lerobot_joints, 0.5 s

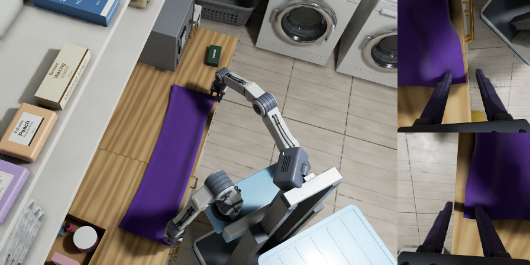R joints -9 51 65 0 59 54, 850 -94 859, 9 1 -100, 70 71 7, 40. L joints 94 11 139 6 27 36, 270 470 858, 4 5 -100, -70 -71 -7, 43. Torso joints 619. Camera -146 737 2822, 38 -29 -88, -48 -87 8
{"right_j1.pos": -9.1, "right_j2.pos": 51.3, "right_j3.pos": 64.6, "right_j4.pos": -0.2, "right_j5.pos": 59.1, "right_j6.pos": 54.2, "right_grip.pos": 50, "left_j1.pos": 94.4, "left_j2.pos": 10.8, "left_j3.pos": 139.2, "left_j4.pos": 6.0, "left_j5.pos": 27.3, "left_j6.pos": 35.7, "left_grip.pos": 54, "t1.pos": 619.4}

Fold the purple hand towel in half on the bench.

{"right_j1.pos": -9.2, "right_j2.pos": 52.1, "right_j3.pos": 64.2, "right_j4.pos": -0.3, "right_j5.pos": 58.8, "right_j6.pos": 54.3, "right_grip.pos": 40, "left_j1.pos": 94.1, "left_j2.pos": 11.6, "left_j3.pos": 139.3, "left_j4.pos": 6.5, "left_j5.pos": 26.1, "left_j6.pos": 35.6, "left_grip.pos": 43, "t1.pos": 619.1}
